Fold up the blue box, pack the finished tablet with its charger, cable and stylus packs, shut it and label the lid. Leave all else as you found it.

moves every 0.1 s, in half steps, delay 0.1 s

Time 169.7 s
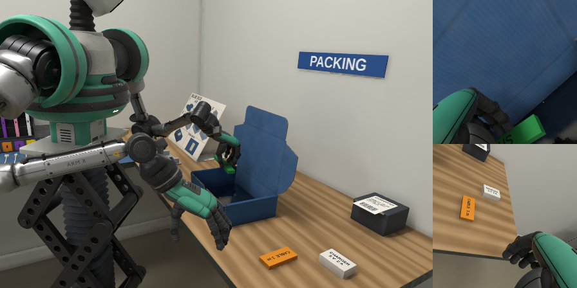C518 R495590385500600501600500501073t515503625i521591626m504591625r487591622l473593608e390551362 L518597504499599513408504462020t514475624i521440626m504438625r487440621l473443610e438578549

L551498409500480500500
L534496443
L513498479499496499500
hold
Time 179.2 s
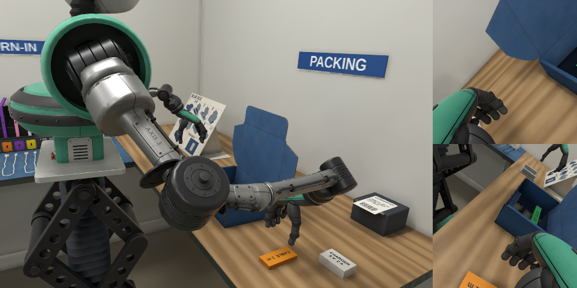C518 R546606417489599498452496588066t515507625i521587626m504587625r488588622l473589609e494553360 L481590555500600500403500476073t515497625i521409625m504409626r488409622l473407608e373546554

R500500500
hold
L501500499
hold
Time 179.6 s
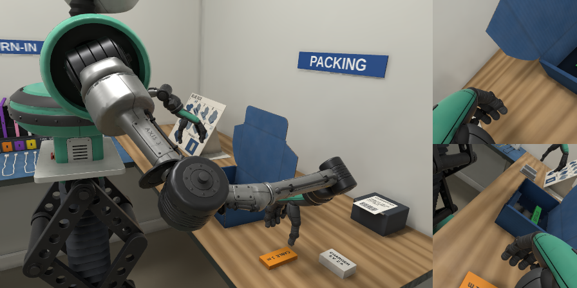C518 R546606417489599498452496588066t515507625i521587626m504587625r488588622l473589609e494553360 L481590555500600501403500476073t515497625i521409625m504409626r488409622l473407608e373546554

hold
hold
R501542501
R503584503
R500592503
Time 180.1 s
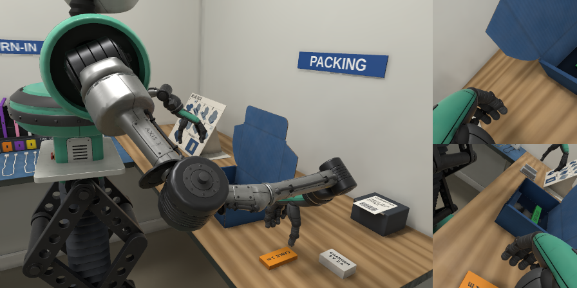C518 R546608417489599498452496588066t515507625i521587626m504587625r488588622l473589609e494553361 L481590555500600501403501476073t515497625i521409625m504409626r488409622l473407608e373546554

R501568501t500502500i500498500m500497500r500497500l500496500
R500540500t500504500i500496500m500495500r500495500l500494500
R500518500i500496500m500495500r500495500l500494500
Rt500504500i500495500m500495500r500495500l500494500
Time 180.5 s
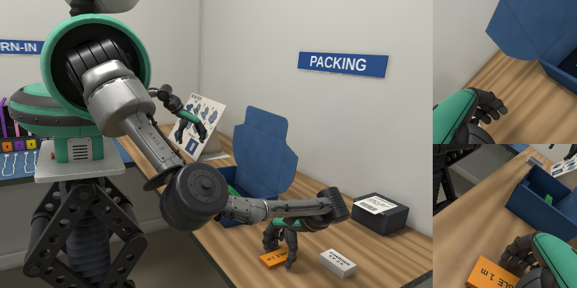C518 R547623418488599498452496588062t515508625i521585626m504584625r488585622l473585609e494558366 L481590555500600501403500476073t515497625i521409625m504409626r488409622l473407608e373546554

R500502500t500504500i500495500m500495500r500495500l500494500
Rt500504500i500495500m500495500r500495500l500494500
R500500500t500504500i500495500m500495500r500495500l500494500
R499500499t500504500i500495500m500495500r500495500l500494500
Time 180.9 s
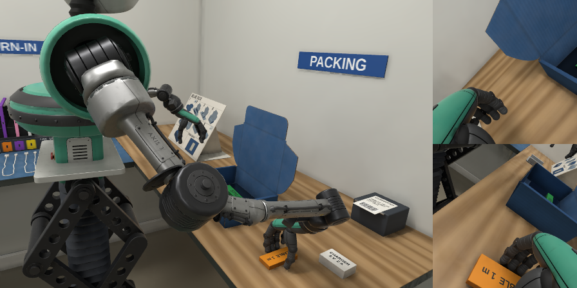C518 R547624418489599498452496588052t515512625i521579626m504578625r488579622l473577609e494558367 L481590555500600501403501476073t515497625i521409625m504409626r488409622l473407608e373546554

Rt500505500i500495500m500495500r500495500l500494500
Rt500505500i500494500m500495500r500495500l500495500
Rt500505500i500494500m500495500r500495500l500495500
Rt500506500i500494500m500495500r500495500l500495500
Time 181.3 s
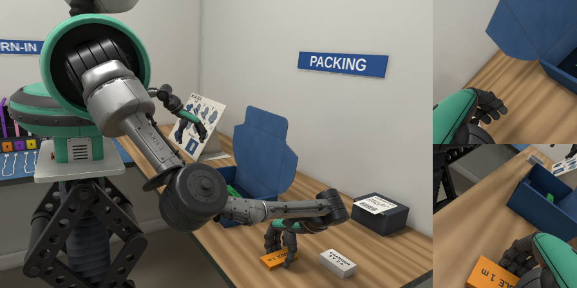C518 R547624417489599498452496588042t515515625i521573626m504572625r488573622l472570609e494558366 L481590555500600501403500476073t515497625i521409625m504409626r488409622l473407608e373546554

Rt500501500i500497500m500500499r500495500l500495500
R500494500t501509499i500496499m500498499r500495500l500499500
R500458503t501517497i499493498m500497499r500498499l500501500
R496420510500504500500t501524495i499490497m500495499r500497499
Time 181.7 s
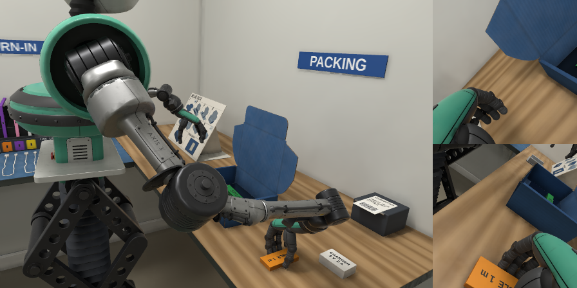C518 R546624418489599498452496588039t515515625i521569626m504570625r487568622l472565609e494558366 L481590555500600501403500476073t515497625i521409625m504409626r488409622l473407608e373546554

R485416530500516500500
R473436550499528501500t500523495i500487497m500493498l500499500
R466458562499536501500t500522495
R465470569501538501500
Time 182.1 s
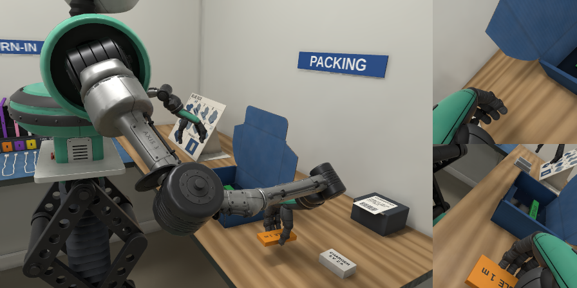C518 R544609423489599499462497592037t516518624i521570625m504569625r487569622l472566609e491556360 L481590555500600501403500476073t515497625i521409625m504409626r488409622l473407608e373546554

R466478571503538500500e479506485
R469478568501538499500
R468478567500538500500
R468478567501538501500
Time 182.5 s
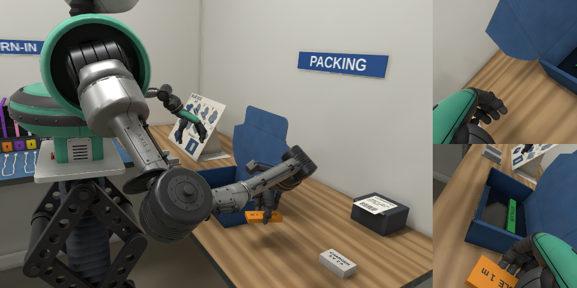C518 R537604438489599502488497599036t516518624i521569626m504569625r487569622l472565609e487557357 L481590555500600501403500476073t515497625i521409625m504409626r488409622l473407608e373546554

R466478565501538501500
R466478565501538499500
R466480565500538500500
R463482565500538500500t499522495
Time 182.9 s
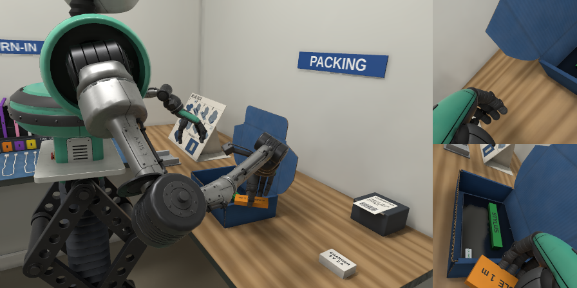C518 R530599451490599505515497599036t516518624i521569626m504569625r487569622l472565609e484560358 L481590555500600501403500476073t515497625i521409625m504409626r488409622l473407608e373546554

R463486568500538500500
R464492571501538499500
R466498571501538499500
R466500571500538500500
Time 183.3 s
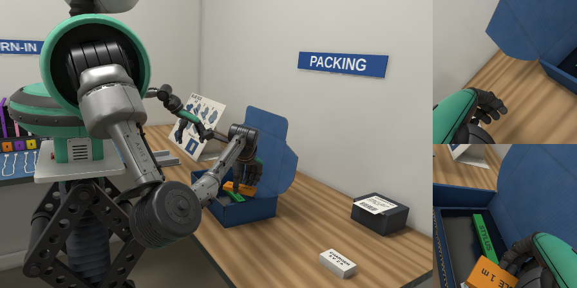C518 R523597466491599507542497591036t515518624i521569626m504569625r487569622l472565609e482566366 L481590555500600501403500476073t515497625i521409625m504409626r488409622l473407608e373546554

R466502568500540500500
R465500567500538500500
R463502568500538500500
R465504569500538500500
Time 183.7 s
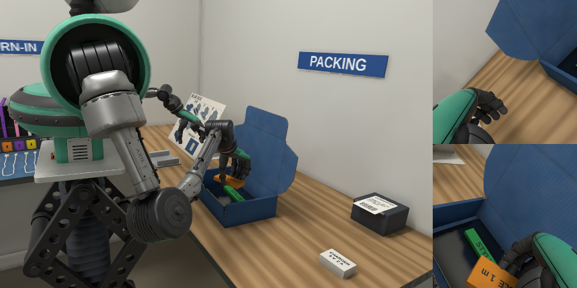C518 R516597480493599510565497576036t515518624i521569626m504569625r487569622l472565609e477574380 L481590555500600501403500476073t515497625i521409625m504409626r488409622l473407608e373546554

R465504569500538497500
R465504569499538499500e489508576
R465502569500538500500e512494573
R469500565500536500500e510492572
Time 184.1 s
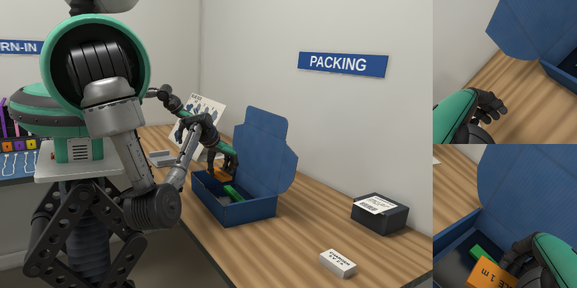C518 R508598495496599511583497555036t515518624i521569626m504569625r487569622l472565609e472579397 L481590555500600501403500476073t515497625i521409625m504409626r488409622l473407608e373546554

R480500540500522500500
R492500514
Rt498522495
R499498499501500499500
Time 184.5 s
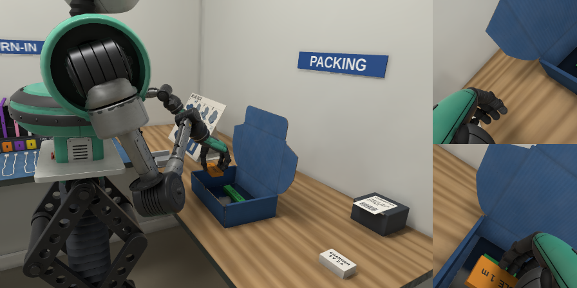C518 R504598504498599511591497540036t515518624i521569626m504569625r487569622l472565609e473577407 L481590555500600500403500476073t515497625i521409625m504409626r488409622l473407608e373546554

hold
R500500500
R501508501
R507540504
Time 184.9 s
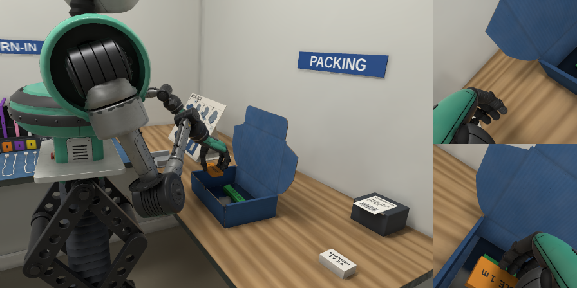C518 R504598504499599512591496540036t514518624i521569626m504569625r487569622l472565609e473578407 L481590555500600501403500476073t515497625i521409625m504409626r488409622l473407608e373546554

R511578506
R508596503
R506592500
R501570499t501522495i500489497r501496499
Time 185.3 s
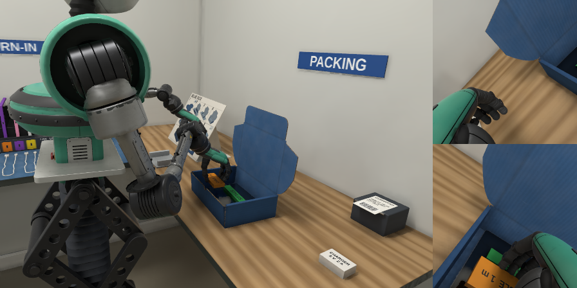C518 R506611505499599511591497540036t514518624i521569626m504569625r487569622l472565609e471578405 L481590555500600501403500476073t515497625i521409625m504409626r488409622l473407608e373546554

R500544500500500500500t501517497i500491498m500495499r501497499e501500496
R500520500t500506499i500497499m500498499r500499500
Rt499500500i500501500m500501500r499501500l500501500
Rt499499500i500502500m500502500r499502500l500502500
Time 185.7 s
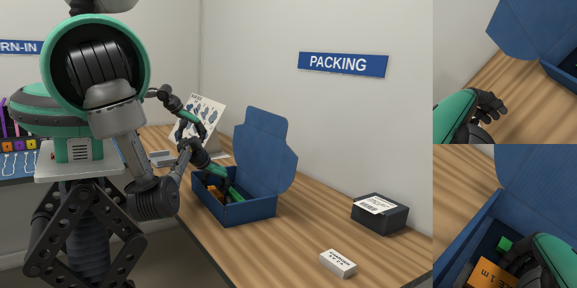C518 R506621505499599511591496540037t514517624i521569625m504569625r488569622l472565609e470579405 L481590555500600501403501476073t515497625i521409625m504409626r488409622l473407608e373546554

Rt500499500i500502500m500502500r500502500l500503500
Rt500498500i500502500m500503500r500503500l500503500
Rt500495500i500507500m500507500r500507500l500507500
Rt500492500i500509500m500509500r500510500l501512500
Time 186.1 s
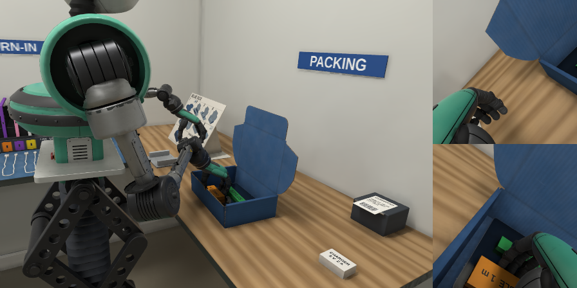C518 R506621505499599512591497540042t514515624i521572626m504573625r487572622l472569609e470579404 L481590555500600501403500476073t515497625i521409625m504409626r488409622l473407608e373546554

Rt501492500l500513500
Rt501497500l500509500
Rt501503500m500503500
Rt500505500
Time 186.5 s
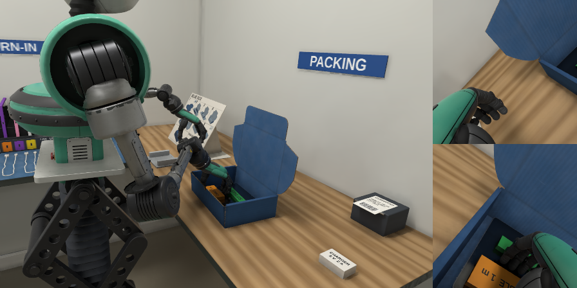C518 R506621505499599511591497540057t515508624i521580626m504580625r487581622l472583609e470579404 L481590555500600501403500476073t515497625i521409625m504409626r488409622l473407608e373546554

Rm501502501
Rt500502500
hold
hold
R499456499
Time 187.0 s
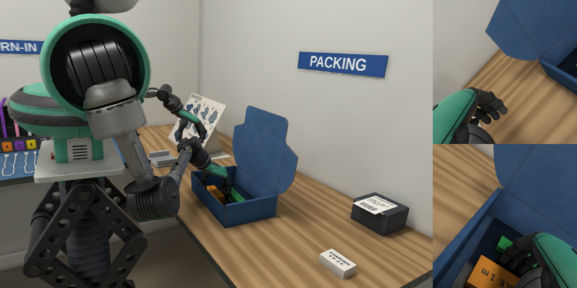C518 R506621505499599511591496540054t515513624i521580626m504582626r487581622l472583609e470579404 L481590555500600501403501476073t515497625i521409625m504409626r488409622l473407608e373546554

R499412496
R501390484m500499500
R508400469500498500500e525492486
R531432440e539488455
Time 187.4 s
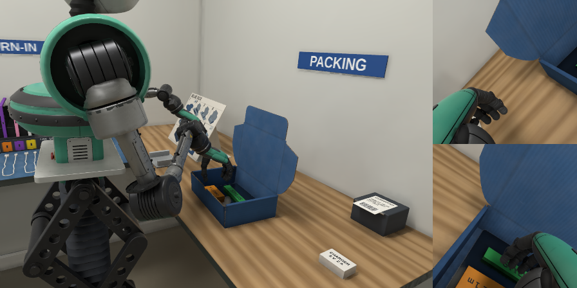C518 R506605502499599512591496540054t515513624i521581626m505582626r487581622l472583609e472578404 L481590555500600500403500476073t515497625i521409625m504409626r488409622l473407608e373546554

R553464418499496501500e538486428
R566484405e528486415
R568490406500496500500
R566494408
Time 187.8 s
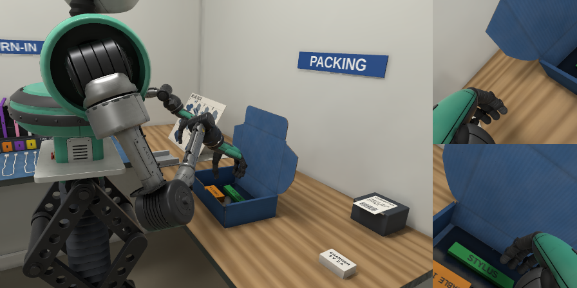C518 R517597486498599512591497542053t515513624i521581626m505581626r487581622l472583609e478576392 L481590555500600500403500476073t515497625i521409625m504409626r488409622l473407608e373546554

R565494406500498500500
R562496406500498500500
R562496406500496500500
R563494408
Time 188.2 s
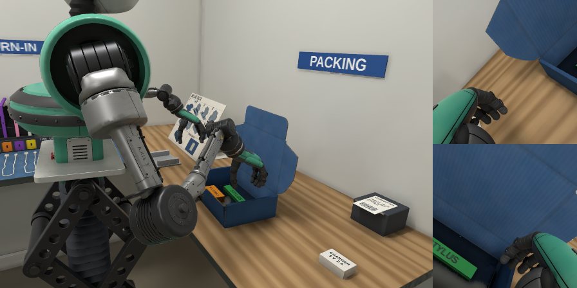C518 R530597466498599512590496544053t515513624i521581626m505581626r487581622l472583609e480571374 L481590555500600500403501476073t515497625i521409625m504409626r488409622l473407608e373546554

R568492409500498500500e511452426
R568492409499498499500
R568494409499496499500t500499500i500501500m499501500r500501500l500501500
R570496412500496500500
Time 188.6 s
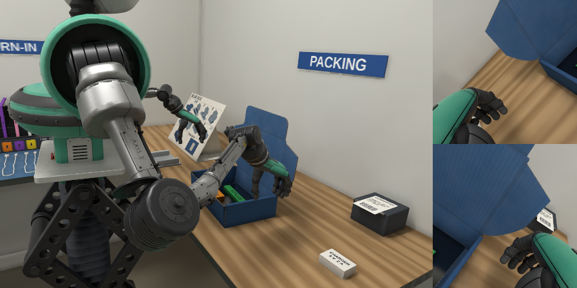C518 R544595447498599511589496546053t515513624i521581626m505581626r487581622l472583609e482561358 L481590555500600500403500476073t515497625i521409625m504409626r488409622l473407608e373546554

R576502415t500497500i500503500m500502500r500503500l500503500
R582512420500498500500t500497500i500503500m500503500
R586520428500498500500
R589522433500498500500t500496500i500504500m500504500r501504500l501501501
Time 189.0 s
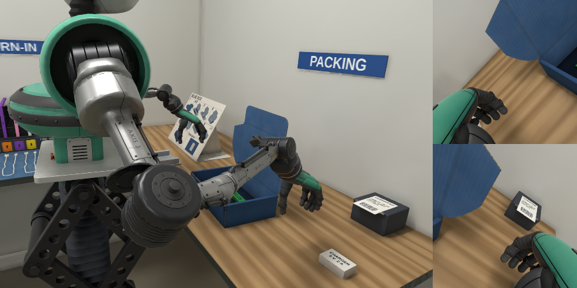C518 R560597430498599511587496549059t515510624i521583626m504584626r487584622l472586609e483553349 L481590555500600501403501476073t515497625i521409625m504409626r488409622l473407608e373546554

R589522433500498500500t500498500i500502500m500502500r501502500l500502500
R589524433499496499500t500494500i500506500m500505500r500506500l500505499
R585524437
R554514460
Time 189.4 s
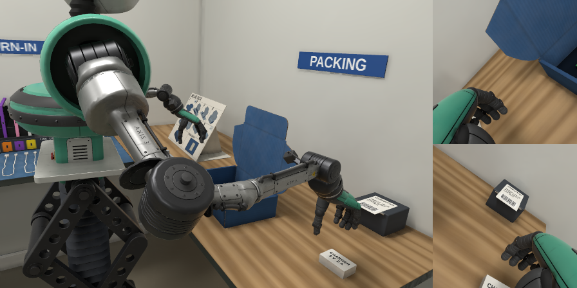C518 R578602416497599511586497551068t515506624i521588626m504588626r488589622l472591609e488550351 L481590555500600501403501476073t515497625i521409625m504409626r488409622l473407608e373546554

R520504486
hold
hold
R497500500500500500500
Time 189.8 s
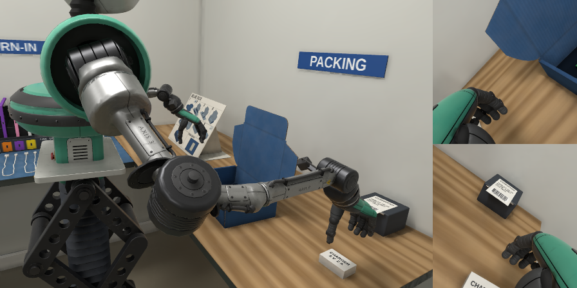C518 R583603413497599511586497551072t515503624i521590626m504590626r487591622l472592608e491551354 L481590555500600501403500476073t515497625i521409625m504409626r488409622l473407608e373546554

R500500500
R501518501
R499550504
R496570504
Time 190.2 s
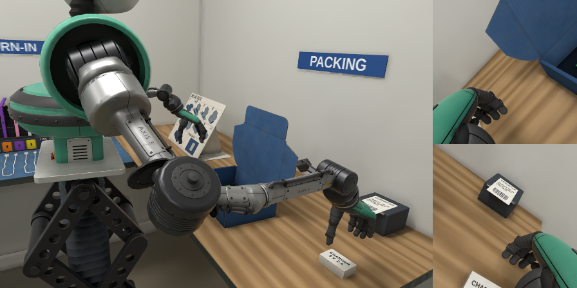C518 R583605413497599511586497551072t515503624i521590626m504590626r487591622l472592608e490551354 L481590555500600501403500476073t515497625i521409625m504409626r488409622l473407608e373546554

R497568503
R499558501
R500550500
R499540501t500505500i500496500m500495500r500496500l500495501
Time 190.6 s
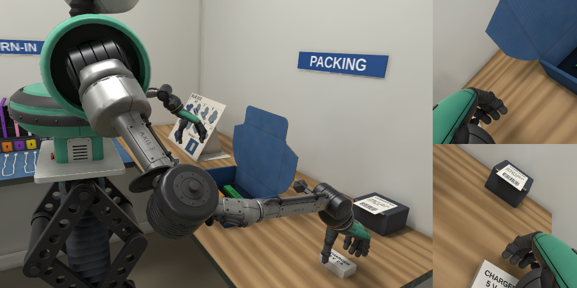C518 R583619413497599511586497551072t515503624i521590626m504590626r487591622l472592608e490556358 L481590555500600501403500476073t515497625i521409625m504409626r488409622l473407608e373546554

R501522501
Rt500505500i500496500m500495500r500496500l500494500
R500502500t500504500i500495500m500495500r500495500l500495500
Rt500504500m500495500l500495500
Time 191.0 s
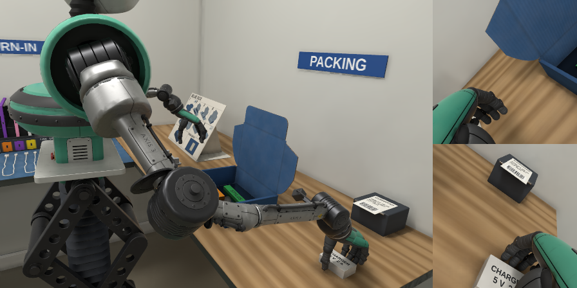C518 R583623414497599511586497551062t515508624i521586626m504585626r487587622l472585609e490557361 L481590555500600501403500476073t515497625i521409625m504409626r488409622l473407608e373546554

R500500500t500504500i500495500m500494500r500495500l500495500
Rt500504500i500495500m500494500r500495500l500495500
Rt500504500i500495500m500494499r500495500l500495500
Rt500504500i500495500m500494499r500495500l500495500
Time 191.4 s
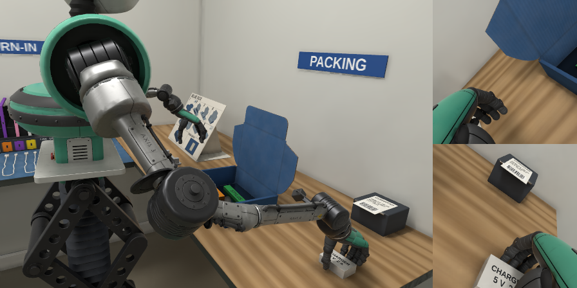C518 R583623414497599511586497551050t515513624i521580626m504577626r487580622l472579609e490558361 L481590555500600501403500476073t515497625i521409625m504409626r488409622l473407608e373546554

Rt500504500i500495500m500494500r500495500l500495500
Rt500499500i500495500m500499500r500495500l500495500
Ri500494500m500501500r500494500l500495500
Rt500502500i500499500m500498500r500493500
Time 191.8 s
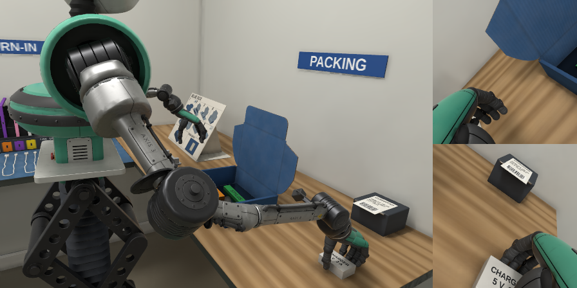C518 R583623414497599511586497551046t515513625i521574626m504574626r487574622l472573609e490558361 L481590555500600501403500476073t515497625i521409625m504409626r488409622l473407608e373546554

R499476501t500512499i500497499m500496499l501499500
R494434506t501521497i499494498m500494498r500497499
R479412521t501524496i499491498m500494498r501496499l500499500
R454426544500502500500l500499500
